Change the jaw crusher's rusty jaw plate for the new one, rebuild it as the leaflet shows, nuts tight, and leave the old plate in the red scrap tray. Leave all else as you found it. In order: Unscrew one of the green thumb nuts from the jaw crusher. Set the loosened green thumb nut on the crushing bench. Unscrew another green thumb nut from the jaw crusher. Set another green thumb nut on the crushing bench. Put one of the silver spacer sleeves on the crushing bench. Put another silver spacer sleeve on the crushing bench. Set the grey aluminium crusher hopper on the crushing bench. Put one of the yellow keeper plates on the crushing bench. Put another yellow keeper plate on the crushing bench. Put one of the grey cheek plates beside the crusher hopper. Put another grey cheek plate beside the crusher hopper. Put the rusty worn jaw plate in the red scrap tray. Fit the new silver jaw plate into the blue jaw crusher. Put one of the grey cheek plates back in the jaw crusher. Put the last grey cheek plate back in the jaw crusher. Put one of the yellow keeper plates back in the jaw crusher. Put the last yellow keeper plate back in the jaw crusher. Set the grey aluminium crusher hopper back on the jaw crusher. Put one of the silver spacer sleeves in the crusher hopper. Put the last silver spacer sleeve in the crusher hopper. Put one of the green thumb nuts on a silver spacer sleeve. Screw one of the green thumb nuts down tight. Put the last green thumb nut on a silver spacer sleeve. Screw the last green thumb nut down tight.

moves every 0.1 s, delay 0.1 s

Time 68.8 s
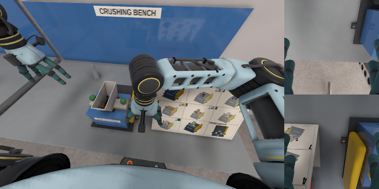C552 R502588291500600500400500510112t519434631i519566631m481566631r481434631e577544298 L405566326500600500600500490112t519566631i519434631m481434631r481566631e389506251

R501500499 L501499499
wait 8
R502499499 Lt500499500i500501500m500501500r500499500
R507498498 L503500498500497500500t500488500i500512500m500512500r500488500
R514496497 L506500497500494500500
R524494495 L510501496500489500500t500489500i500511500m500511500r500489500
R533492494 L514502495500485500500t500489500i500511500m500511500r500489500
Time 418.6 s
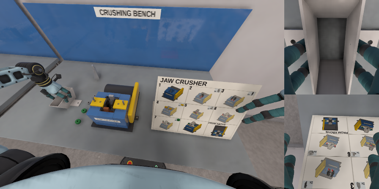C552 R597567282500600500400500510112t519434631i519566631m481566631r481434631e627545220 L375622340500600500599500486052t518534630i519466631m481466631r481534631e378540268

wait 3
L500500499t500487498i500520496m500520496r500480496
Lt500498500i500503500m500504500r500497500
Lt500502500i500498500m500498500r500502500
Lt500504500i500496500m500496500r500504500
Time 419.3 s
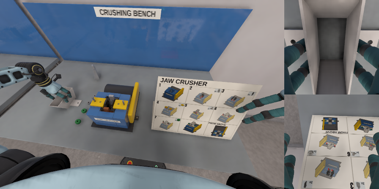C552 R597567282500600500400500510112t519434631i519566631m481566631r481434631e627545220 L375622340500600500599500486055t518535631i519464631m481465631r481536631e378540268

Lt500507500i500493500m500493500r500507500
Lt500508500i500492500m500492500r500508500
Lt500505500i500495500m500495500r500505500
hold
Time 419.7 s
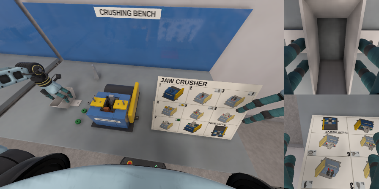C552 R597567282500600500400500510112t519434631i519566631m481566631r481434631e627545220 L375622340500600500599500486070t518543631i519457631m481457631r481543631e378540268

hold
L500492499
L500484499
L501471499
L503462499
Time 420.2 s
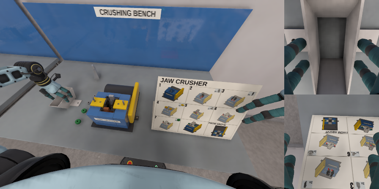C552 R597567282500600500400500510112t519434631i519566631m481566631r481434631e627545219 L375619340500600500599500486070t518543631i519457631m481457631r481543631e378540267

L507459498500495500500
L512461495499490500500
L518466493499484500500
L523471491499481500500
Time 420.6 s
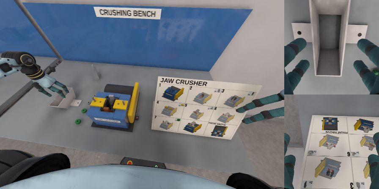C552 R597567282500600500400500510112t519434631i519566631m481566631r481434631e627545220 L377606340500600500600500493070t518543631i519457631m481457631r481543631e377539263

L526475489500479500500
L527476489500479500500
L527476489500478499500
L527475490499478499500
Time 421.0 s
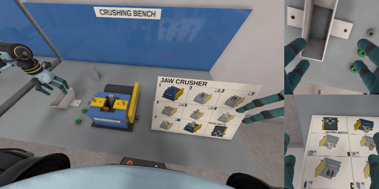C552 R597567282500600500400500510112t519434631i519566631m481566631r481434631e627545220 L386597337500600501599500516070t518543631i519457631m481457631r481543631e375541260

L527476489499478499500
L528477489499479500500
L528478488500479500500
L529479489500479500500
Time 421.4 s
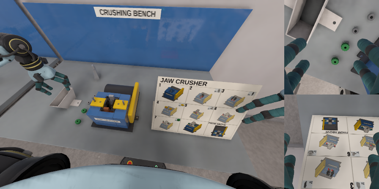C552 R597567282500600500400500510112t519434631i519566631m481566631r481434631e627545220 L395589333500600500591500541070t518543631i519457631m481457631r481543631e375540259

L530481489500478499500e501494502
L531484489499478499500
L534487488499478499500
L536489487500479499500
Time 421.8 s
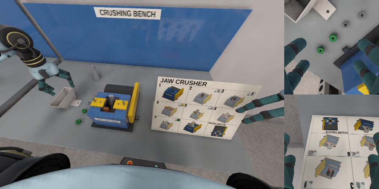C552 R597568282500600500400500510112t519434631i519566631m481566631r481434631e627545219 L405584330500600500578500562070t518543631i519457631m481457631r481543631e376538260

L539491486500479499500
L540493486500479499500
L540496485500479499500
L540498485500479499500
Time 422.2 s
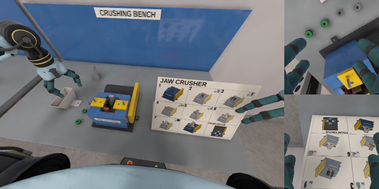C552 R597568282500600500400500510112t519434631i519566631m481566631r481434631e627545219 L418581325500600501561500579070t518543631i519457631m481457631r481543631e377533261

L541500485500478499500
L541500486500478499500
L541500486499478499500
L540501487499479499500e516476512
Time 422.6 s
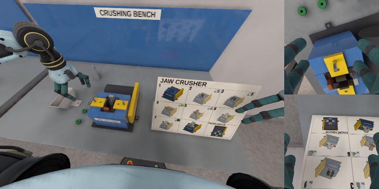C552 R597568282500600500400500510112t519434631i519566631m481566631r481434631e626545219 L431581321500600501539499592070t518543631i519457631m481457631r481543631e381524264

L537506488500481499500
L533514489500483499500
L523524493500488499500
L514531496
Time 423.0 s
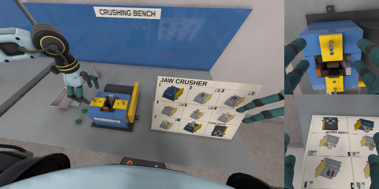C552 R597567282500600500400500510112t519434631i519566631m481566631r481434631e626545220 L443583317499600500518500598070t518543631i519457631m481457631r481543631e386517269

L506531499
L502525500
L501515500
L500507499
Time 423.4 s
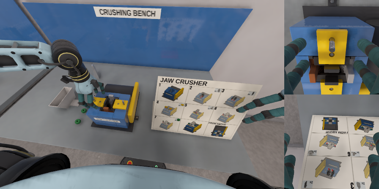C552 R597567282500600500400500510112t519434631i519566631m481566631r481434631e626545220 L446592317499600500514500599070t518543631i519457631m481457631r481543631e388517272

hold
hold
hold
L499500499t500494501i500505500m500505500r500495500
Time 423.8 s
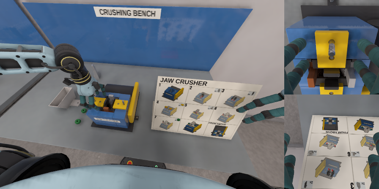C552 R597567282500600500400500510112t519434631i519566631m481566631r481434631e626545220 L446594317500600500514500599070t518543631i519457631m481457631r481543631e388517272

L498501499
L497503499t500495500r500495500
L497503499t500497500i500504500m500504500r500496500
L497503499t500490498i500515498m500515498r500485498
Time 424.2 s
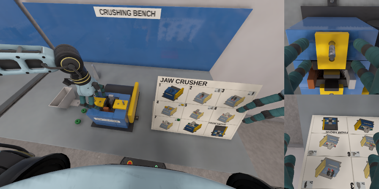C552 R597567282500600500400500510112t519434631i519566631m481566631r481434631e626545220 L445594317500600500514500599059t518537631i519462631m481462631r481538631e387518272

L497503499t501500500i500501500m500501500r500499500
L497503499500500499500t500502500
L498503499
L499503499
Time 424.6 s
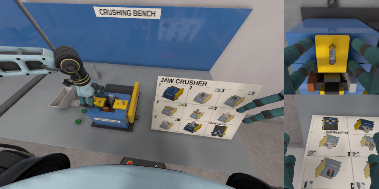C552 R597567282500600500400500510112t519434631i519566631m481566631r481434631e626545220 L444595317501600500514500599056t519536631i519464631m481464631r481535631e386519271

L499503499
L500503499
hold
L500500499
hold
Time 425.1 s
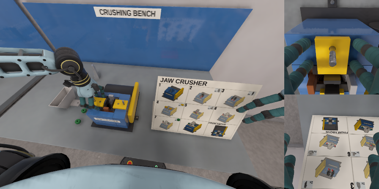C552 R597567282500600500400500510112t519434631i519566631m481566631r481434631e626545220 L445596317501600500514500599058t519537631i519463631m481463631r481537631e387519272

hold
Lt500501500r500501500
hold
Li500499500
L499500499t500489500i500511500m500511500r500489500
L499500499501499500500t500495499i500508499m500508499r500492499
L498500499t500489498i500517497m500517497r500483497
Lt500485496i500524493m500523493r500476493
Li500521495m500521494r500477494
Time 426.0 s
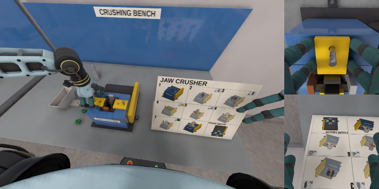C552 R597567282500600500400500510112t519434631i519566631m481566631r481434631e626545220 L444596317501600500514499599044t519531630i519471630m481471631r481531631e386519271

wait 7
L499499499
L499496499500500500500
L499494499
L499492499
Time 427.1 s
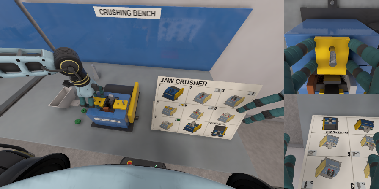C552 R597567282500600500400500510112t519434631i519566631m481566631r481434631e626545220 L444595316500600500513500599043t518530630i519471631m481471630r481530631e386519271

L499491500
L499491500
L499491500
L499492499
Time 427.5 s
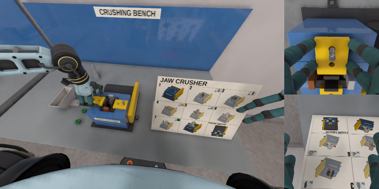C552 R597567282500600500400500510112t519434631i519566631m481566631r481434631e626545220 L444593317500600500513499599043t518530630i519471631m481471630r481530631e386518270

L499493498
L499493498
L499493498
L499492498
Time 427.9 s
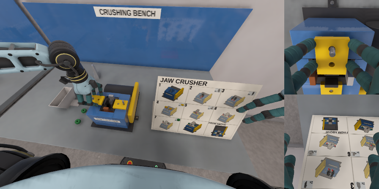C552 R597567282500600500400500510112t519434631i519566631m481566631r481434631e626545220 L444591317500600500513500599043t518530630i519471631m481471630r481530631e386518269

L499492498
L499492498
L499492498
L499492498
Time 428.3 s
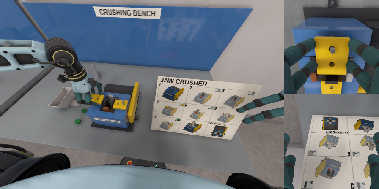C552 R597567282500600500400500510112t519434631i519566631m481566631r481434631e626545220 L444589316500600501514499599043t518530630i519471631m481471630r481530631e386517269

L500492498
L500492499
L500492499
L500492499
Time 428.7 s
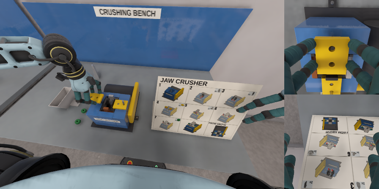C552 R597567281500600500400500510112t519434631i519566631m481566631r481434631e627545219 L444586316500600501514499599043t518530630i519471631m481471630r481530631e386517268

L500492499
L499492499
L498493499
hold
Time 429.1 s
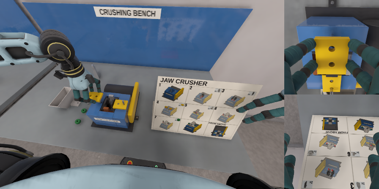C552 R597567282500600500400500510112t519434631i519566631m481566631r481434631e626545220 L444584316500600500513500599043t518530630i519471631m481471630r481530631e386516268

hold
L500498499
hold
L500498499
hold
L495499498
L488499496
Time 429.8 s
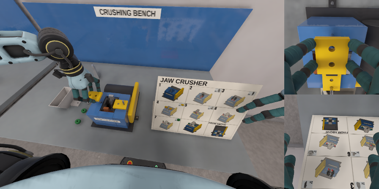C552 R597567282500600500400500510112t519434631i519566631m481566631r481434631e626545220 L444583316500600500513500599043t518530630i519471631m481471630r481530631e386516267

L477500494
L468500492
L460499489
L455498486
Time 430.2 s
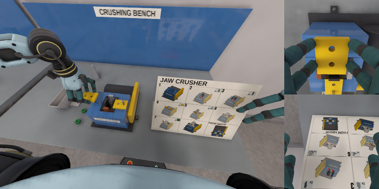C552 R597567282500600500400500510112t519434631i519566631m481566631r481434631e626545220 L436583315501600501513499599043t518530630i519471631m481471630r481530631e379526261

L454498486
L455499487500501501500e492599490
L456503487e500576486
L455507485e501542474
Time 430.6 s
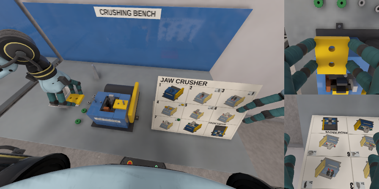C552 R597567282500600500400500510112t519434631i519566631m481566631r481434631e627545220 L422583312502600502514498599043t518530630i519471631m481471630r481530631e375558256

L455511483e500522464
L455515483e500514461
L457520484
L460524485e506518467
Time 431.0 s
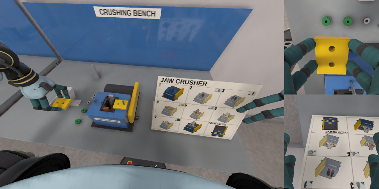C552 R597567282500600500400500510112t519434631i519566631m481566631r481434631e627545220 L407587307502600501514498599043t518530630i519471631m481471630r481530631e375566244

L464529486
L467534486
L470536486
L471536487
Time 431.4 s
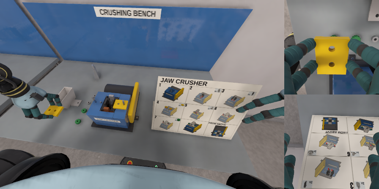C552 R597567282500600500400500510112t519434631i519566631m481566631r481434631e627545220 L395597303501600501514499599043t518529630i519471631m481471630r481529631e378573233

L474537488
L477539491
L483543494
L490545497
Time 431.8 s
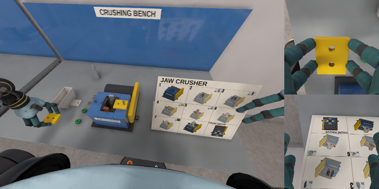C552 R597567282500600500400500510112t519434631i519566631m481566631r481434631e627545220 L386610300501600501514499599043t518529630i519471631m481471630r481529631e382578226

L495543498500500501500
L499538498
L500529498t500488498i500521494
L500521499
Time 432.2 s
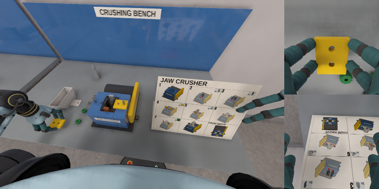C552 R597567282500600500400500510112t519434631i519566631m481566631r481434631e627545220 L384625299500600500514500599042t518529630i519471631m481471630r481529631e383579224

L500512499
hold
hold
hold
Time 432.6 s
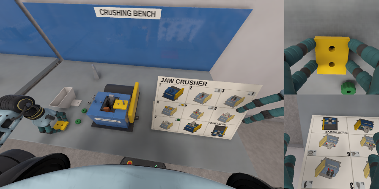C552 R597567282500600500400500510112t519434631i519566631m481566631r481434631e627545220 L384629299500600500514500599043t518530630i519471631m481471630r481529631e383579223

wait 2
L500500500
hold
L500501500
L500502499
L500502499
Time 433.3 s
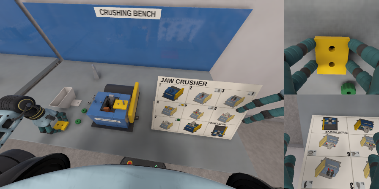C552 R597567282500600500400500510112t519434631i519566631m481566631r481434631e627545220 L384630300500600501514499599043t518530630i519471631m481471630r481529631e383579223

L500503498
L501503499
L501503499
L501502499
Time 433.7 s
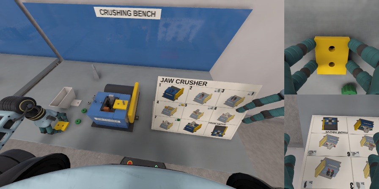C552 R597567282500600500400500510112t519434631i519566631m481566631r481434631e627545220 L384631299500600501514499599043t518530630i519471631m481471630r481529631e384580223

L501501499
L501502499
L500499499
hold
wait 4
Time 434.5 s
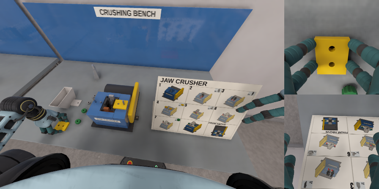C552 R597567282500600500400500510112t519434631i519566631m481566631r481434631e627545220 L384631299500600500514500599044t518530631i519471631m481471631r481530631e383580223

L500500499t500490498i500517495m500516496r500482495
Lt500496500i500506499m500506499r500493499
Lt500501500i500499500m500499500r500501500
Lt500503500i500497500m500497500r500503500
Lt500505500i500495500m500495500r500505500
Lt500507500i500491500m500492500r500507500
Li500491500
Li500491500
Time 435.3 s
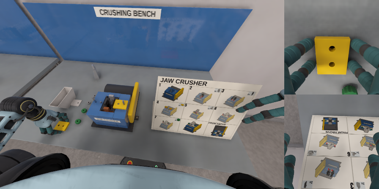C552 R597567282500600500400500510112t519434631i519566631m481566631r481434631e627545220 L384631299500600501514499599056t518536631i519465631m481465631r481536631e384580223

hold
Li500499500
Li500502500
hold
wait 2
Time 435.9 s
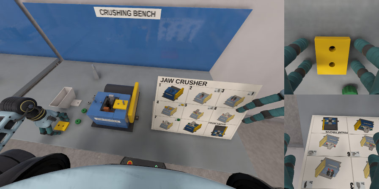C552 R597567282500600500400500510112t519434631i519566631m481566631r481434631e627545220 L384631299500600501514499599062t518538631i519461631m481462631r481538631e384580223

L500492499
L500483499
L501471499
L501461499
L503453500
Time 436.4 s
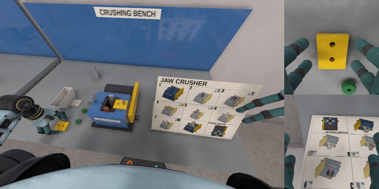C552 R597567282500600500400500510112t519434631i519566631m481566631r481434631e627545220 L385625299500600501514499599062t518539631i519461631m481462631r481538631e383579223

L506448503
L514448506e487484519
L522450509e484477522
L530455509
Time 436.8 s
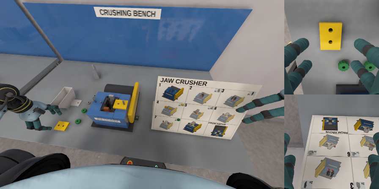C552 R597567282500600500400500510112t519434631i519566631m481566631r481434631e627545220 L387608300500600501514499599062t518539631i519461631m481462631r481538631e380575228

L536459509
L539460510
L539461512
L540462513
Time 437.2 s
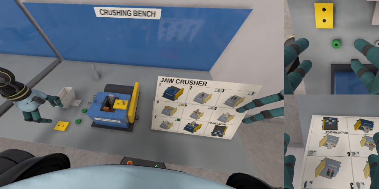C552 R597567282500600500400500510112t519434631i519566631m481566631r481434631e627545220 L399594304499600501514499599062t518539631i519461631m481462631r481538631e375567239

L541464513
L545470512
L549478511
L553485508
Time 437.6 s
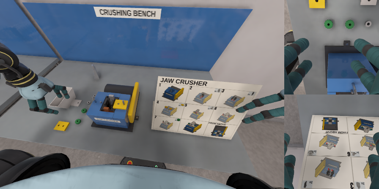C552 R597567282500600500400500510112t519434631i519566631m481566631r481434631e627545220 L413583308499600501514499599062t518539631i519461631m481462631r481538631e373554251

L556489506
L557493504
L558496503
L558498503
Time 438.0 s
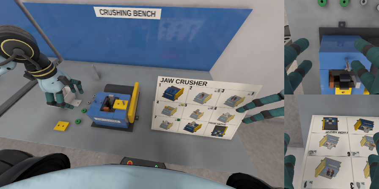C552 R597567282500600500400500510112t519434631i519566631m481566631r481434631e627545220 L431580310499600501514500599062t518539631i519461631m481462631r481538631e376538263

L557499504e525457538
L557498503
L558498501
L558497500
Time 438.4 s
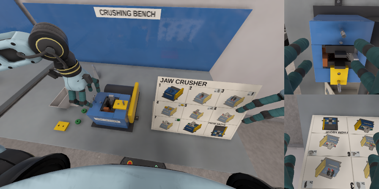C552 R597567282500600500400500510112t519434631i519566631m481566631r481434631e626545219 L450580312498600500514500599062t518539631i519461631m481462631r481538631e386524275

L557499501e541472533
L553508501
L547518502
L532529502
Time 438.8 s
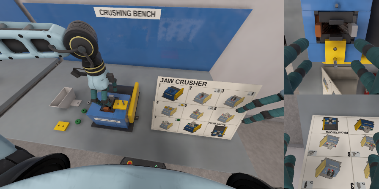C552 R597567282500600500400500510112t519434631i519566631m481566631r481434631e626545220 L469580312499600500514500599062t518539631i519461631m481462631r481538631e400515286

L518535500e516505519
L507533500
L502527499
L500516499
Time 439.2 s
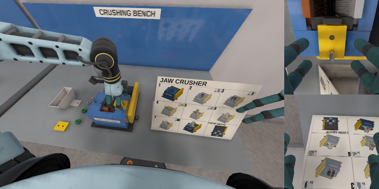C552 R597567282500600500400500510112t519434631i519566631m481566631r481434631e626545219 L475591312499600500514500599062t518539631i519461631m481462631r481538631e405517291

hold
hold
hold
L499500499
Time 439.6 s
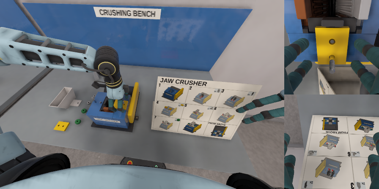C552 R597567282500600500400500510112t519434631i519566631m481566631r481434631e626545219 L475594312500600501514499599062t518539631i519461631m481462631r481538631e405517292

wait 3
L499500500
hold
hold
L499500499
hold
hold
L499500499
L498502500
L498503500
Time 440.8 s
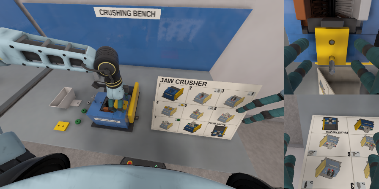C552 R597567282500600500400500510112t519434631i519566631m481566631r481434631e626545219 L475594312500600501514499599062t518539631i519461631m481462631r481538631e405517292

L499503500
L500502500
L500502500
L499502500
